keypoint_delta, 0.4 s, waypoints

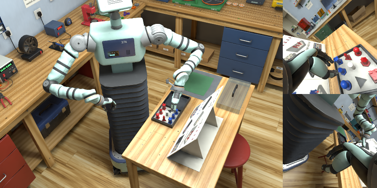R -271 1207 1141, 0 100 0, 86 0 52, 26, tips 12 20 104, 18 58 105, 3 59 106. L 124 1222 1141, -6 100 2, 23 0 97, 23, tips 12 -21 105, 18 -57 106, 3 -57 105. Base. Camera 1320, -4 69 72, 100 6 0

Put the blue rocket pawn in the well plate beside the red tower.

R500500500497500498504500503t500500500i500499500m500500500 L549400531492500504512500492t500499500i500500500m500501500 B500500499
